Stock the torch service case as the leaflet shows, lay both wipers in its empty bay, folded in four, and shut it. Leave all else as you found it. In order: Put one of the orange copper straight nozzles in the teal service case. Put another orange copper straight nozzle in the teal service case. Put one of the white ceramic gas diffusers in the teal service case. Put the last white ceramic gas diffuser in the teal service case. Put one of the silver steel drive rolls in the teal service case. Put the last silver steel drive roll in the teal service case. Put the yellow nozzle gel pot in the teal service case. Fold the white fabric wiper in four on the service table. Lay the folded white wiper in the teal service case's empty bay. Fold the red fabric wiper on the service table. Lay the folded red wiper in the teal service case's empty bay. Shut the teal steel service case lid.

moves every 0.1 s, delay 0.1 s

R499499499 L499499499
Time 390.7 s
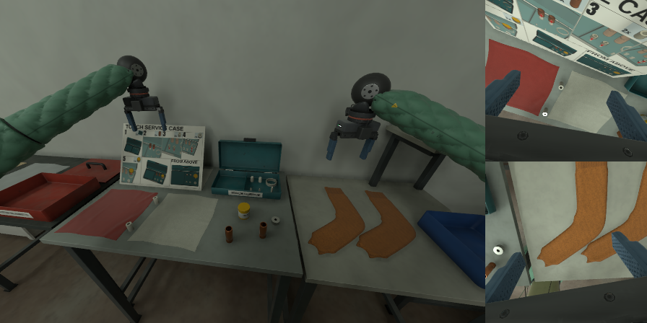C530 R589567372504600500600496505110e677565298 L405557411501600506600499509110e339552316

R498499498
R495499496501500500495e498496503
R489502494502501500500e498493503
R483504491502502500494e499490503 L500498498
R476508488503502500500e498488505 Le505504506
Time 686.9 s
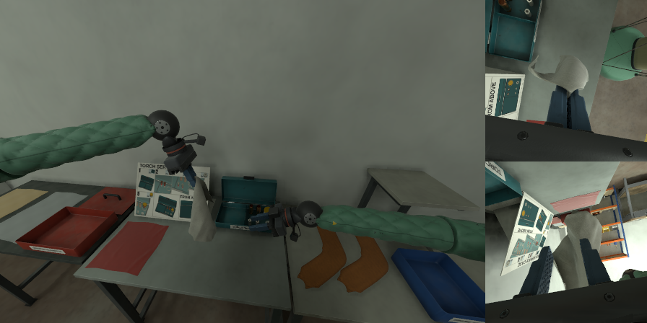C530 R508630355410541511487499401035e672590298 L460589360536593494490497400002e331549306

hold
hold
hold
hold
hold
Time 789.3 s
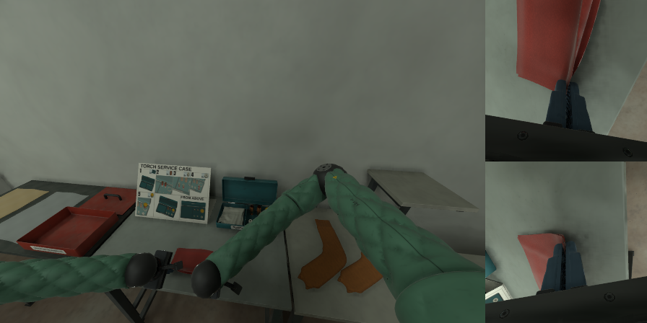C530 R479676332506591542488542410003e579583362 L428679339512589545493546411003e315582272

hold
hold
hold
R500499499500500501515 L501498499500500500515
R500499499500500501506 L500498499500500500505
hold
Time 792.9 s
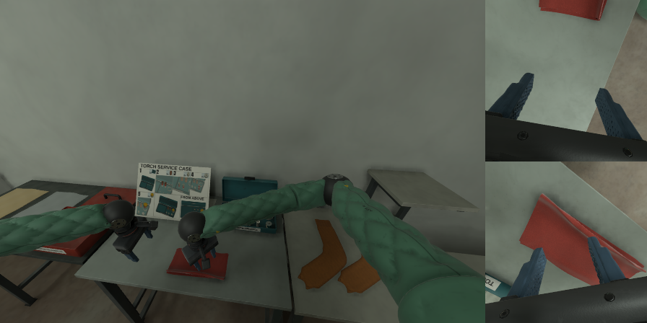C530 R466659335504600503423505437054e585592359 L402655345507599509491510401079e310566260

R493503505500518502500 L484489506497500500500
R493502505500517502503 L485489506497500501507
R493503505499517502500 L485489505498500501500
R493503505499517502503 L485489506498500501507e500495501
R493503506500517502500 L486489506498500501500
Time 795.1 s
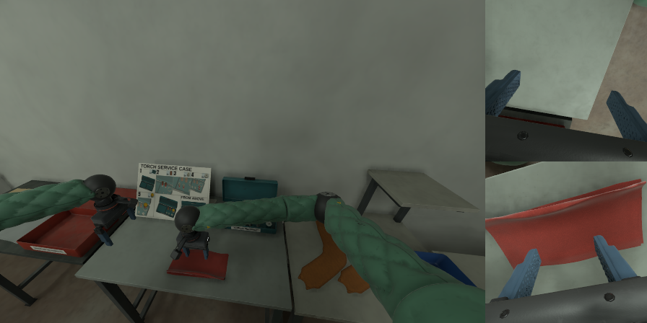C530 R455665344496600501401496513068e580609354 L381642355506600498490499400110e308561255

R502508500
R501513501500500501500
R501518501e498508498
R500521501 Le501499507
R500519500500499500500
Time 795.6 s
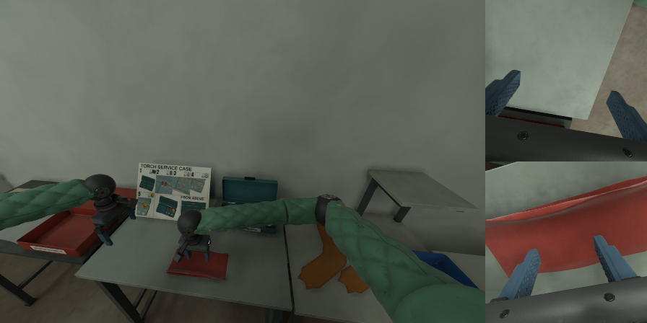C530 R455671345496600501401496513068e581610353 L381642355506600498490499400110e308561255

R501516500
R501511499
R500506499
hold
hold
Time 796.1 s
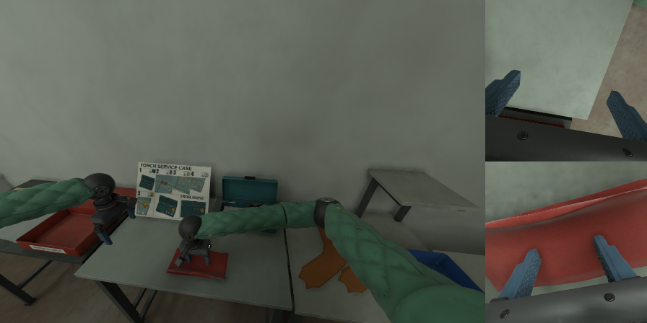C530 R455677345496600500401496513068e580613352 L381641355506600498490499400110e308559255

R501499499
hold
hold
R501500499
R501501499
R501502499
R501502499
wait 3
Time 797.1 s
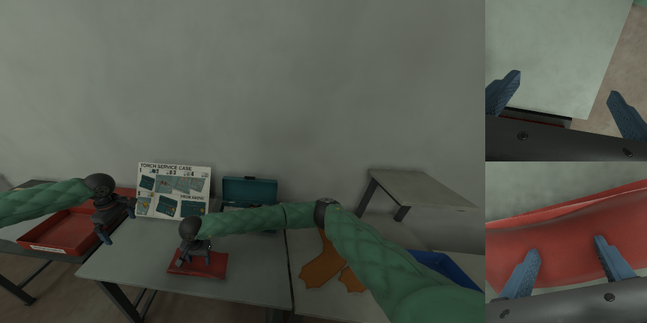C530 R454678345496600501401496512068e580614352 L381641355506600498490499400110e308560255

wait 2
R501502499500500501490
R501502499500500501490
R501502499500500500490
R501502499500500500490
R501502499500500500490
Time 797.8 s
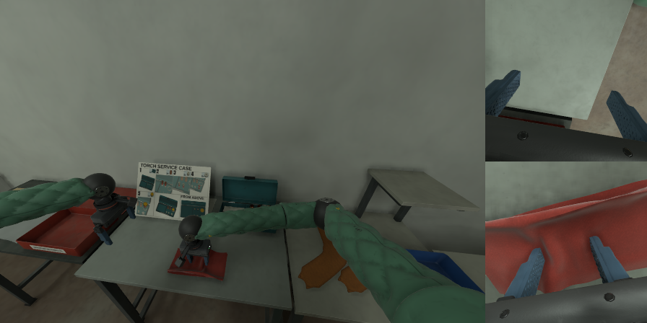C530 R454678345496600501401496512059e580614352 L381641355506600498490499400110e308560255

R501501499500500500490
R501501499500500501490
R502502499500500501490
R502502499500500500490
R501502499500500500490
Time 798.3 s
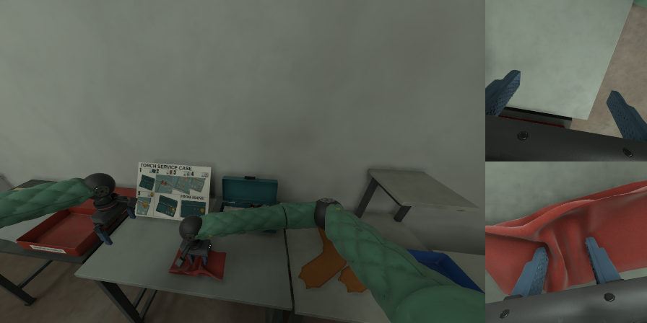C530 R455678345495600500401495513048e581614352 L381641355506600498490499400110e308560255

hold
R501502499500500500495
hold
hold
R501501499500500500490
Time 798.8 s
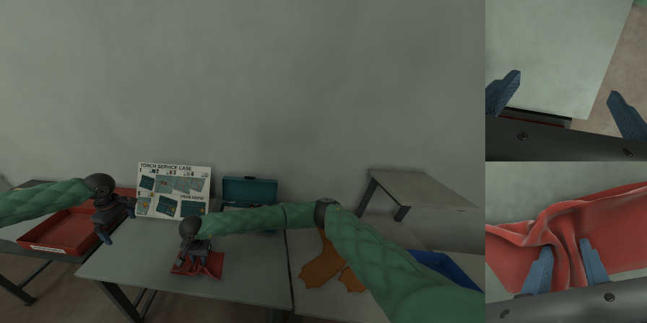C530 R454678345496600500401496513034e580614352 L381641355506600498490499400110e308560255

R501501499500500500490
R501502499500500500490
R501502499500500501490
R502502499500500500492
R502502499500500500493
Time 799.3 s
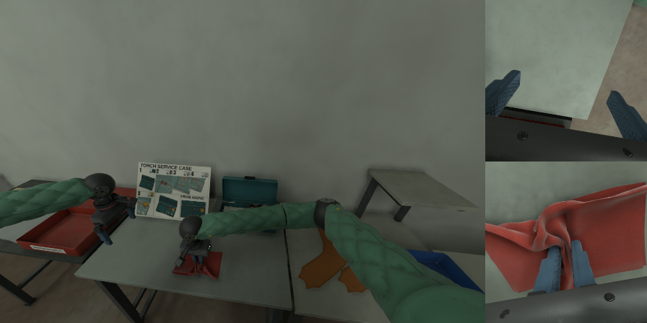C530 R455678345495600500401495513008e580614352 L381641355506600498490499400110e308560255

hold
hold
hold
hold
hold
hold
hold
hold
hold
R501501499
R501502499
hold
hold
hold
hold
hold
hold
hold
hold
hold
hold
hold
hold
R501501499
hold
R501502499
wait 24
R501499499
hold
R501498499
R501496499
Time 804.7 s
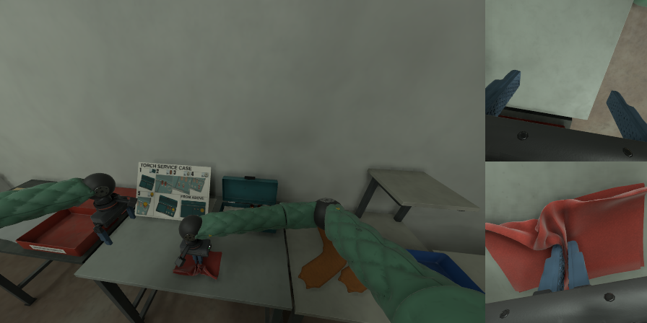C530 R455678345496600500401496513007e580614352 L381641355506600498490499400110e308560255

R501493499500500500495
R501490499
R501489498
R500489498500499500500
R500489499
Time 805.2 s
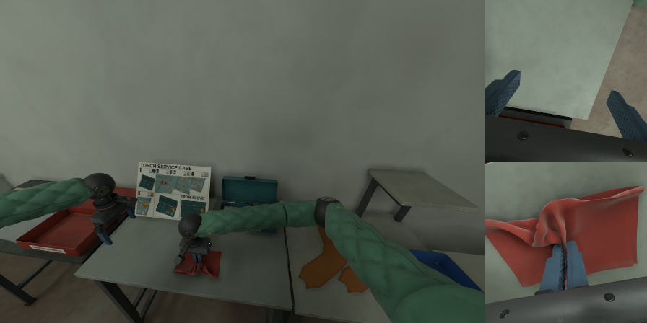C530 R455675345496600500401496512005e581613352 L381641355506600498490499400110e308559255

R501490499
R501492499
R501493499
R501495499
R502496499
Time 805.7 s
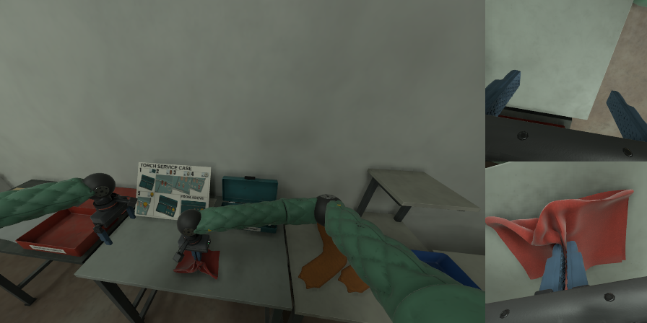C530 R454671345496600500401496512005e580611353 L381641355506600498490499400110e308559255

hold
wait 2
R500498499
R500497499
R501494499
R501492499
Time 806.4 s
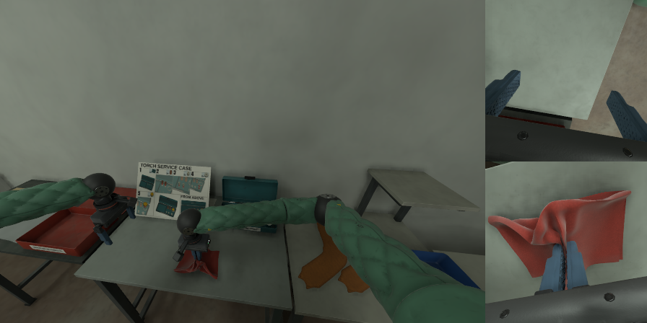C530 R454670345496600500401496512005e580610353 L381641355506600498490499400110e308559255

R500490499
R500488498
R500487498
R501486498
R502486499
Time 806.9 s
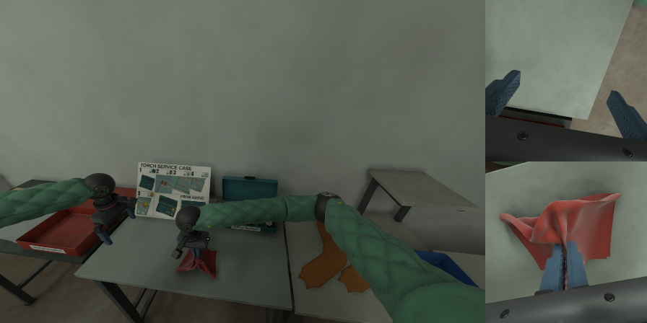C530 R454665345496600500401496512005e580608354 L381641355506600498490499400110e308559255

R502485499
R501485499
R501485498
R501486498
R502486499
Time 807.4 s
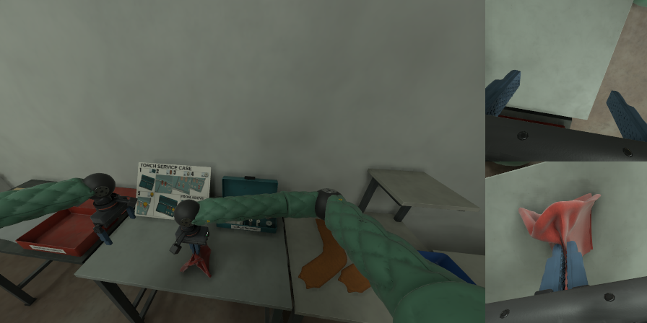C530 R455658344496600500401496512005e580605355 L381641355506600498490499400110e308559255

R502487500
R502488500
R501490499
R501491499
R501493499
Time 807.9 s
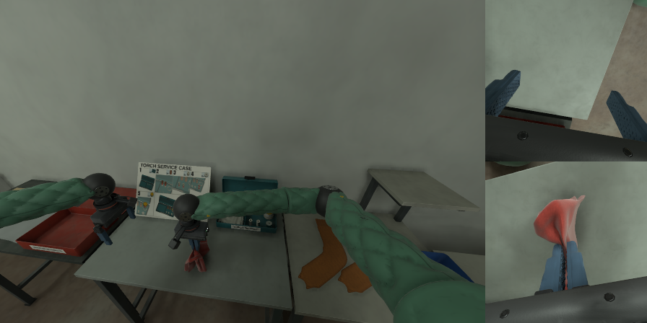C530 R455652345496600500401496512005e580602356 L381641355506600498490499400110e308559255

R501495500
hold
hold
hold
hold
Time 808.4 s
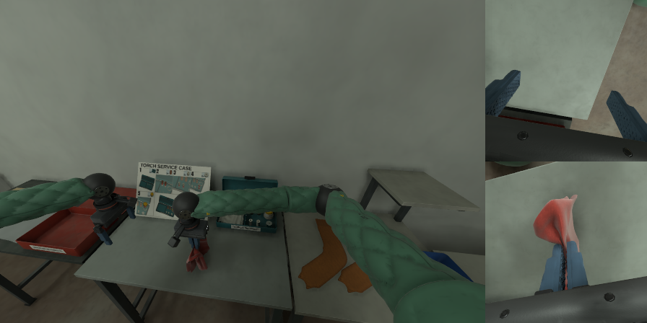C530 R455651345496600500401496512005e580602357 L381641355506600498490499400110e308559255

hold
hold
hold
hold
hold
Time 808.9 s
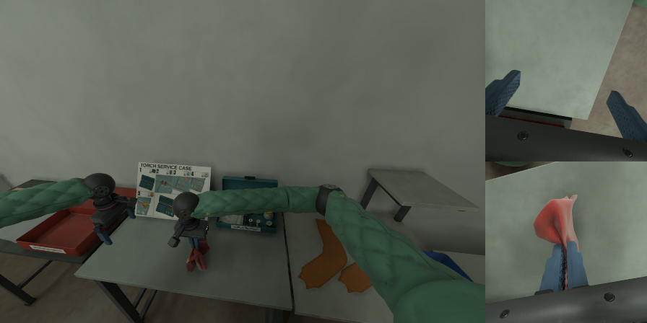C530 R455651345496600500401496512005e580602357 L381641355506600498490499400110e308559255

hold
hold
hold
hold
hold
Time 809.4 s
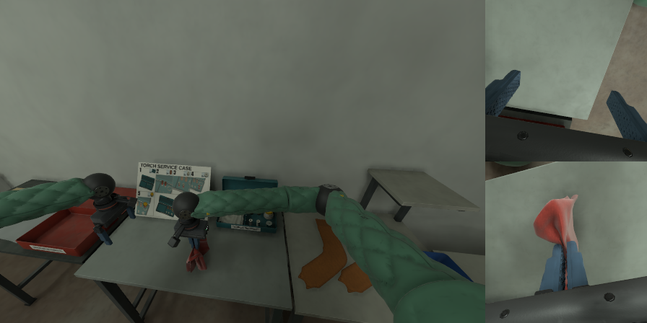C530 R455651345496600500401496512005e580602357 L381641355506600498490499400110e308559255

hold
hold
hold
hold
hold
hold
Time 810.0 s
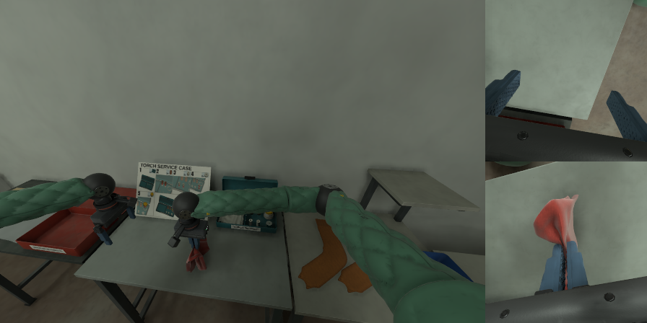C530 R455651345496600500401496512005e580602357 L381641355506600498490499400110e308559255

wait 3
R501498499501499500500
R502498500501498500500
R504498502500495500500
R507499503500492500500
R508498505500489500500
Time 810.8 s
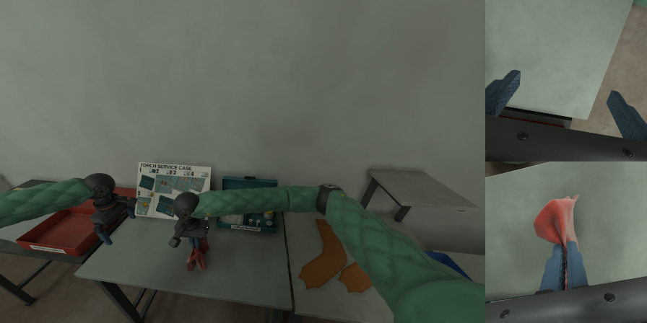C530 R455650345496600500400496508005e581601357 L381641355506600498490499400110e308559255

R509497506500486500500
R511497508500484500500
R512498508500483500500
R512498509500483500500
R512497509500483500500
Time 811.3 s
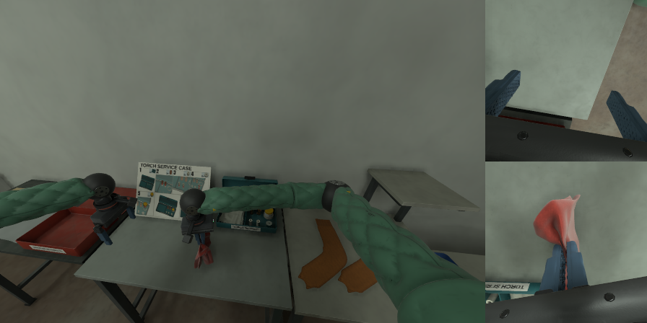C530 R460650349496600499402496482005e586597357 L381641355506600498490499400110e308559255

R512497510500482500500
R512497509500482500500
R512497509500482500500e509490501
R513498509500483500500
R512499509500483501500
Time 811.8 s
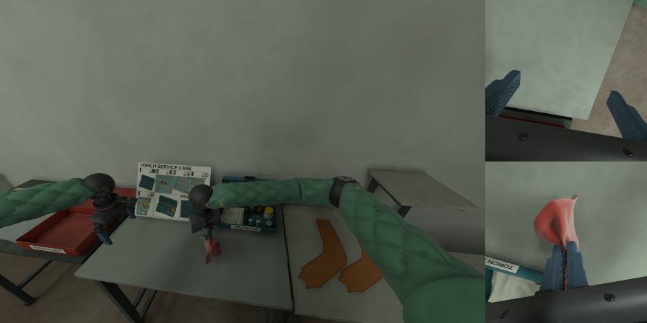C530 R466649355496600498413496452005e592592357 L381641355506600498490499400110e308559254

R510499508500483501500
R510498509501482500500
R511497509501482500500
R512497509500482500500
R512497509500483500500
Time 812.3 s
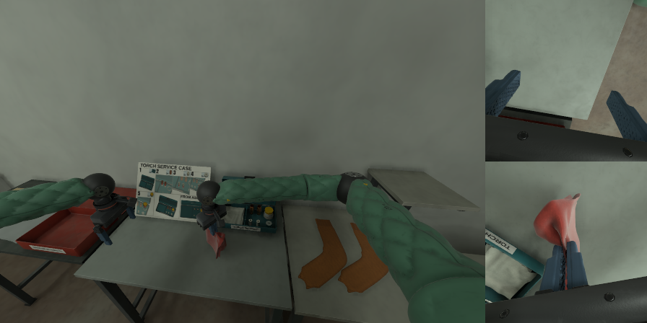C530 R471649360497600497430496429005e598588357 L381641355506600498490499400110e308559254

R512497509500483500500
R511497507500482500500
R511497507500482500500
R512496508500483500500
R512496508500484500500
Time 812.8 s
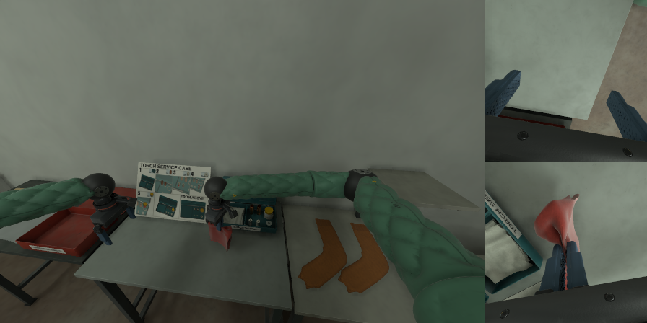C530 R477648365498600496457496410005e603584356 L381641355506600498490499400110e308559254

R510496507500485500500
R508498505500487500500
R507498504500490500500
R505498502500494500500
R503498501500496500500
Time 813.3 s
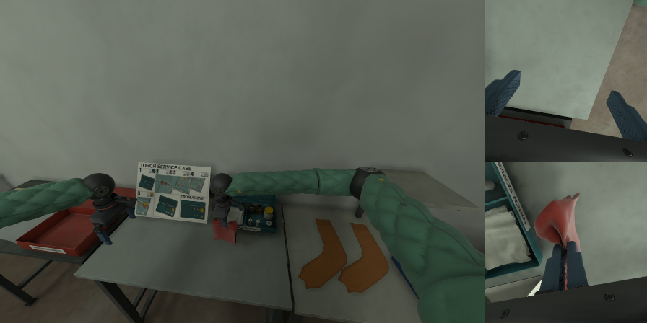C530 R482648369499600496482495402005e607582355 L381641355506600498490499400110e308560254

hold
hold
hold
hold
hold
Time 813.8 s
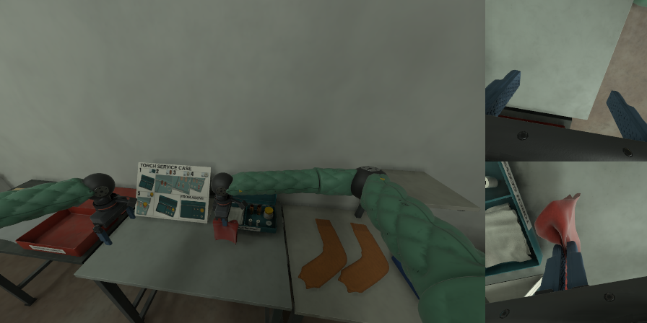C530 R482647370499600495487495401005e607581355 L381641355506600498490499400110e308560254

hold
hold
hold
hold
hold
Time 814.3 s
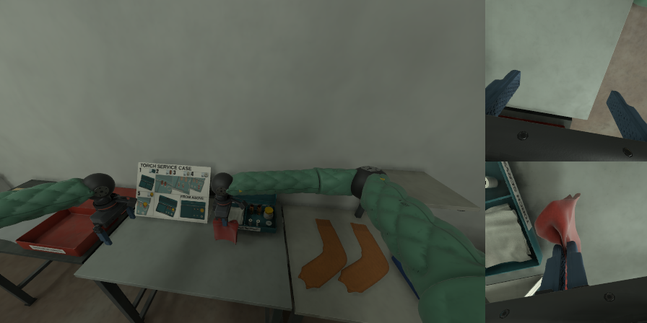C530 R482647370499600495487495401005e607581355 L381641355506600498490499400110e308560254

hold
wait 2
R502499501
R502500503
R502501505
R502501508
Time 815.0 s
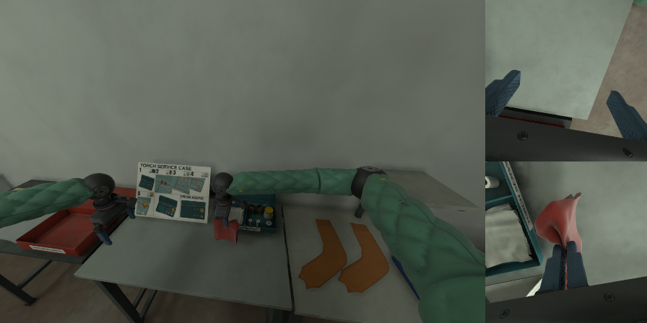C530 R483648371499600495487495401005e607581355 L381641355506600498490499400110e308559254

R503502512
R503504515e496500502
R503504517501500501500
R502503517
R502503516
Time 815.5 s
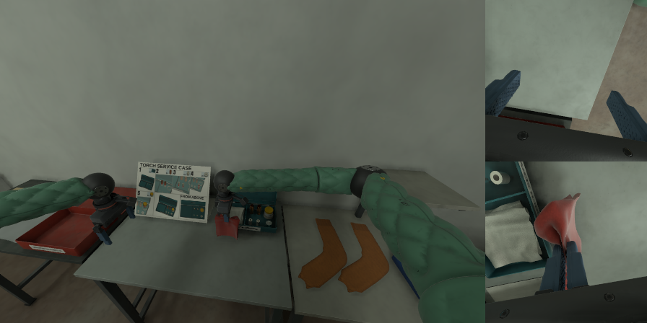C530 R484649378499600496487495401005e607581355 L381641355506600498490499400110e308559254

R503504517
R504504516
R505504517
R503504516
R502505516
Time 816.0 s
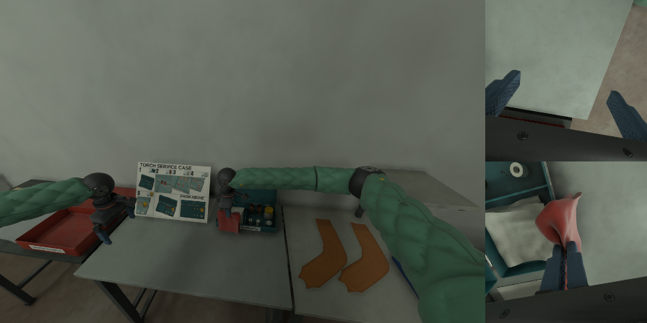C530 R485652387499600496487496401005e607582355 L381641355506600498490499400110e308559254

R501505516
R502505517501499500500
R502505516
R503506516
R504506516
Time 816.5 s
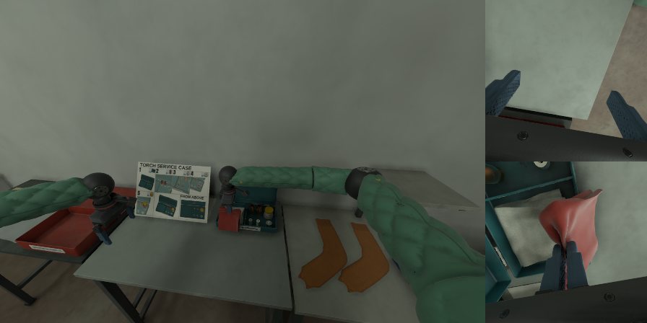C530 R485656396499600496487496401005e604583355 L381641354506600498490499400110e308559254

R504505516
R504506516
R503508515
R503510513
R503510511
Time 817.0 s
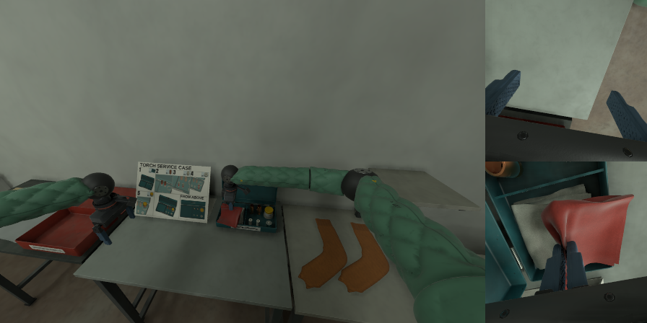C530 R487659404499600496487496401005e602585356 L381641354506600498490499400110e308559254

R503510511
R503510512
R503511511500500500500
R503511510
R502511508
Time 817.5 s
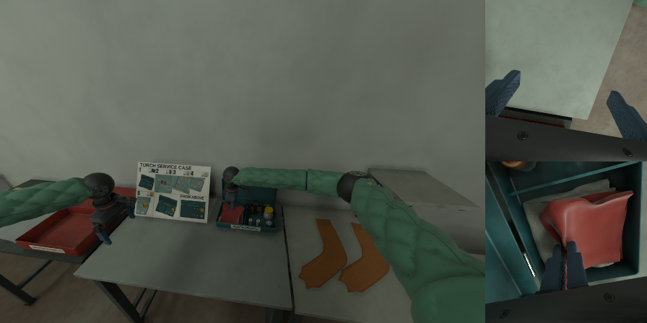C530 R488666412499600496487496401005e600587356 L381641354506600498490499400110e308559254

R501508506
R501505503
R500503501
hold
hold
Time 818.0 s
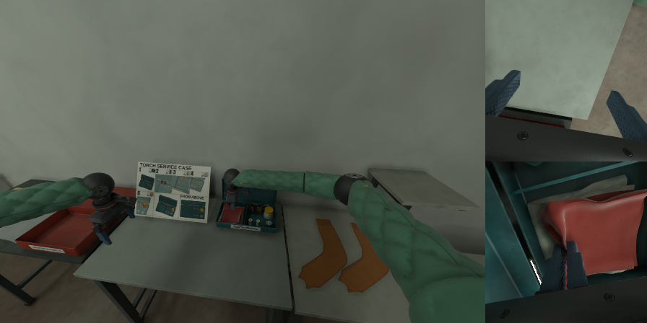C530 R488671415499600496487496401005e598590356 L381641354506600498490499400110e308559254

R501498499
hold
R501498499500500500515
R501499499500500499512
hold
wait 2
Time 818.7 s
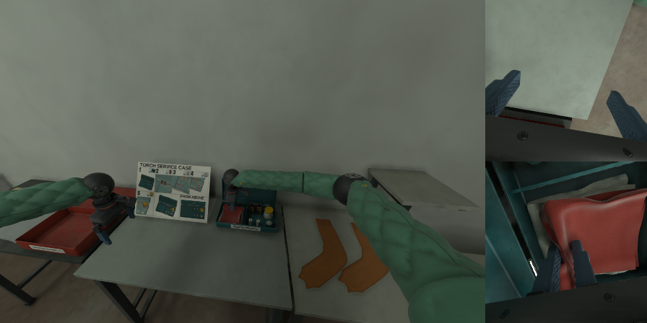C530 R488671415500600496487496401017e597590356 L381640354506600498490499400110e308559254

R502498499501500500500
R502498499503500500500
R502496501506500500500
R501493503508500499504
R501490505510501498500
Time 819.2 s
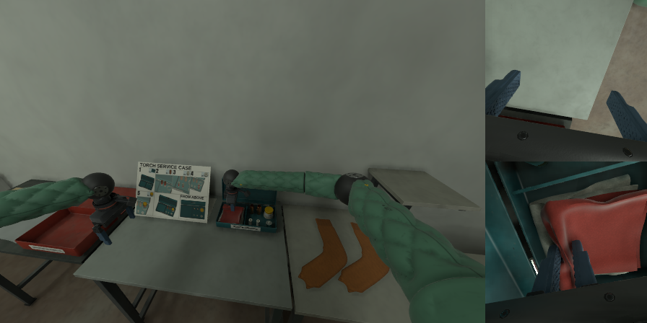C530 R488671415500600501487501401017e598589356 L381641354506600498490499400110e308559254

R501489505511500498500
R503489505511500499500
R503488505511500499500
R502488504510500499500
R500488501508500499500e495493502
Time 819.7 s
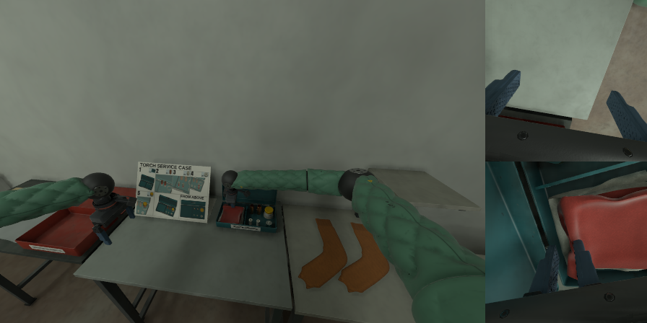C530 R489666418503598519487520403021e601585356 L381641354506600498490499400110e308559254

R501489497505500499503
R500489495
R500491494501500500500
R500489494
R500489493501500500497
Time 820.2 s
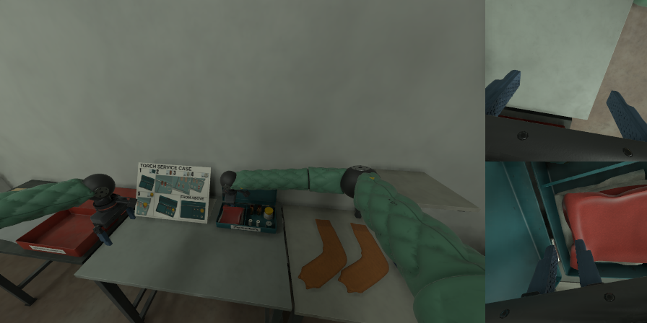C530 R489662417504596528487528405024e602582357 L381642354506600498490499400110e308560254

R500489494
R499490494501500500500
R499490494
R499490494501500500500
R500491495
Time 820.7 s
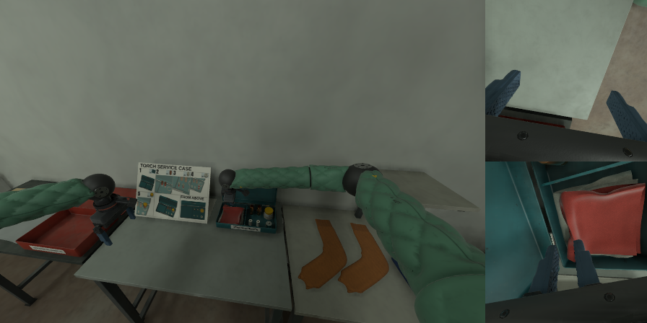C530 R488657414504596529487529405021e602580357 L381642354506600498490499400110e308560254

R500493495
R500495496500500500504
hold
hold
hold
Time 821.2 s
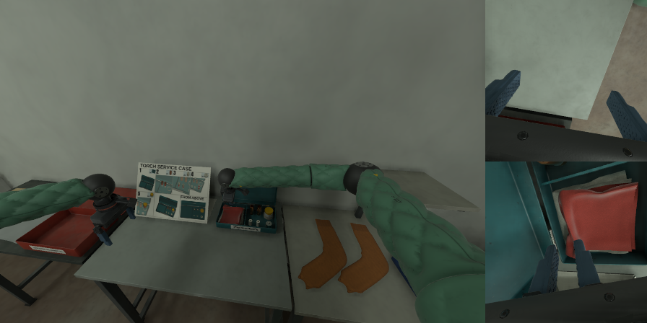C530 R487655413505595530488530405025e603578357 L381642354506600498490499400110e308560254

R501498499500500500497
hold
hold
hold
R501499499500499500500
R501499499500497499500
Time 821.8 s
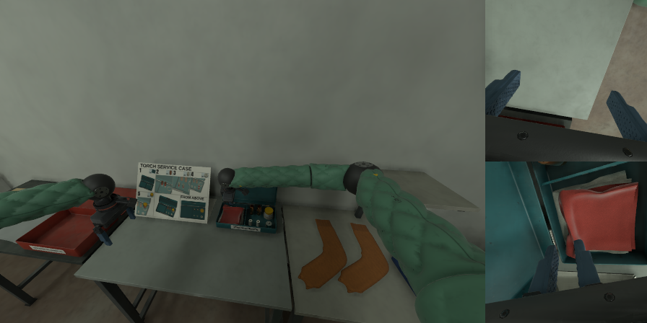C530 R487654413505595530488530405022e603578357 L381642354506600498490499400110e308560254

R501500498500494498500
R501500498500492498504
R501501498499489497500
R501501497499486496506
R501501497499484495500
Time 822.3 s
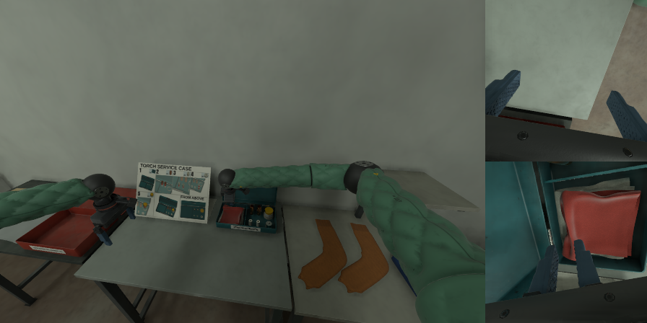C530 R487655413505595529500529404022e603577357 L381642354506600498490499400110e308560254

R501501496499484495503
R501501496498484495500
R501501496498484496500
R501501497499484496500
R501502497499484495504
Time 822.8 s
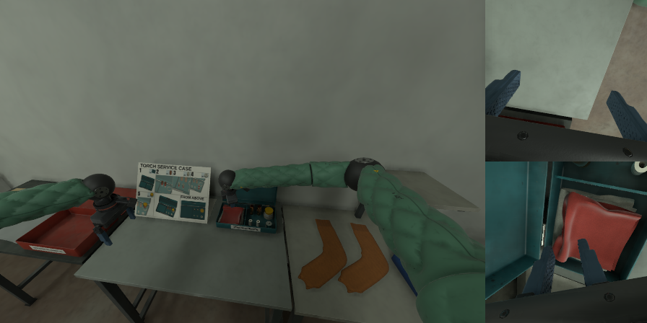C530 R487657412504596528531525408031e603574357 L381642354506600498490499400110e308560254

R501502497499484495500
R501501497498483495500
R501501496498484495500e492495503
R500502496499484495505
R500503496499483495500
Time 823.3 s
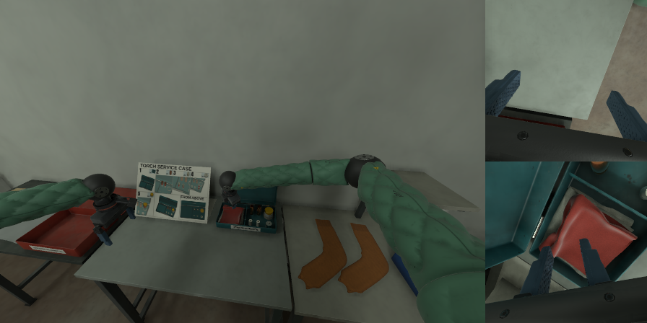C530 R487658411505596527558519421035e602571358 L381642354506600498490499400110e308560254

R501503496498483495500
R501502496498484496500
R501501496499484496504
R501501496499484495500
R501501496499484495500
